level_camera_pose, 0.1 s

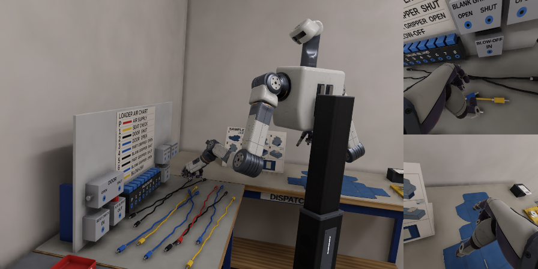R 673 345 2009, -23 93 28, 78 0 63, 72, tips 15 -12 123, 15 105 124, 6 43 74, -10 40 66, -22 39 60. L -18 497 1603, -1 94 35, 99 -4 15, 23, tips 16 -21 106, 17 -73 108, 7 -43 75, -10 -40 66, -21 -39 59. Base. Camera 574, 1 16 99, 100 -7 0
R668586752477593528578500563072t500500500i500500500m500500500r500500500l500500500 L495624651499594535599496515023t500500500i500500500m500500500r500500500l500500500 B500500500

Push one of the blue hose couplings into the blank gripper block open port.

Ri500500501 L496632642492593535597500523023i500501500
